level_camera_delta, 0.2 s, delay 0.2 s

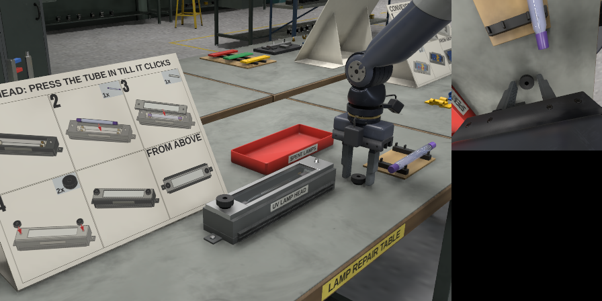R 273 448 980, 0 100 0, 72 0 -69, 44. Base. Camera 1316, 0 37 93, 100 0 0

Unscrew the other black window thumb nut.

R499482499500528500500 B500500500
